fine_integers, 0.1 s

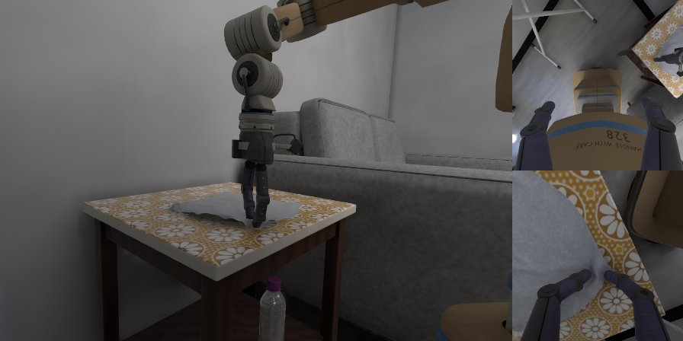R 344 -371 516, 0 0 -100, -22 98 0, 18, tips 0 -17 146, 0 17 146. L 284 -10 919, 0 0 -100, 0 -100 0, 126, tips 0 75 146, 0 -74 147. Camera 386 98 650, -9 -99 -11, -100 9 3
34396,-37069,51581,3442,-31217,-29,1814,0,-1740,14580,0,1734,14630,28390,-969,91858,-31415,3,60,12610,0,7457,14601,0,-7405,14655

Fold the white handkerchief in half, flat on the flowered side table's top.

34504,-37428,51412,3446,-31209,3,1133,0,-1340,14581,0,1334,14630,28402,-978,91869,-31415,2,58,12610,0,7457,14601,0,-7405,14655
